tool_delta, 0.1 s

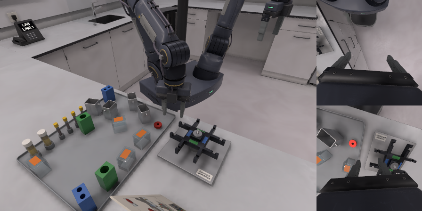R 44 435 509, 1 100 0, 97 -1 -23, 52. L 446 246 767, 0 100 0, 80 0 60, 110. Base. Camera 1471, -2 62 78, 100 2 0

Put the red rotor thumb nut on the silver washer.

R508485505500499482500 L500500500500500500500 B500500500
